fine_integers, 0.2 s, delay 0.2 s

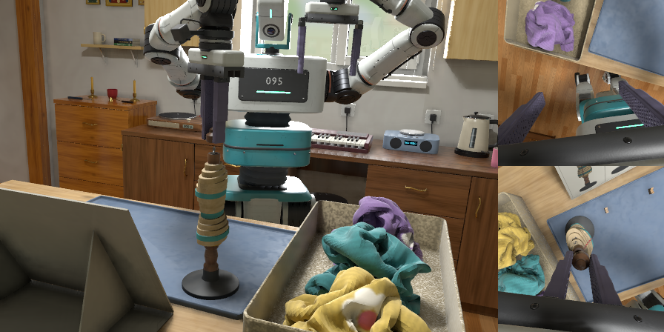R 593 -175 334, 0 0 -100, -84 -54 0, 29. L 280 120 455, 0 0 -100, 0 -100 0, 128. Base. Camera 1515 -181 514, -96 8 -25, 8 100 4
59287,-17456,33394,27582,-14995,-36,2850,28049,12022,45450,31406,4,-12,12800,0,0,0

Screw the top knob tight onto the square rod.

59494,-17457,32865,27590,-14975,-27,1853,28050,12000,45452,31406,2,-14,12800,-15,-1,0
